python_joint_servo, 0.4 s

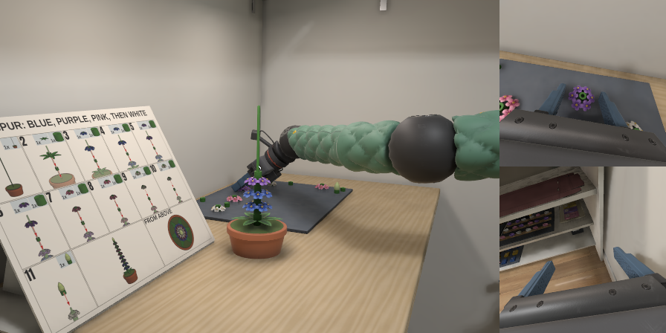R joints -35 -1 0 143 1 -50 -1, 454 -242 565, 84 0 -54, 0 -100 0, 110. L joints 84 15 -92 61 43 -53 -117, 1136 8 785, 77 -1 -64, -1 -100 0, 62. Torso joints 480. Base. Camera 492 1173 1082, 46 -87 -18, -88 -47 1
right.servo_j([-0.618, -0.019, 0.008, 2.489, 0.011, -0.867, -0.026])
right.gripper.move(0.110)
left.servo_j([1.471, 0.254, -1.602, 1.057, 0.754, -0.932, -2.043])
left.gripper.move(0.062)
torso.move(0.480)
base.move(0.000, 0.000, 0.000)

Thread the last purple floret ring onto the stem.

left.servo_j([1.471, 0.254, -1.601, 1.056, 0.756, -0.931, -2.045])
left.gripper.move(0.041)
